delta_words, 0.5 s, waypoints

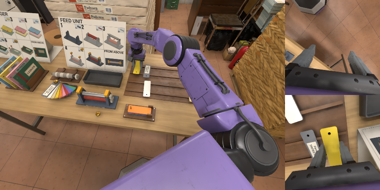R -32 573 609, 0 100 0, -98 0 18, 39. L -516 363 26, 0 100 0, -89 0 -45, 94. Base. Head -27 56. Camera 617, 0 83 56, 100 0 0

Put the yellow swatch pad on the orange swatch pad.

R right 2 up 41 near 58 cw 20 close 5 L right 0 B500500500 E501500
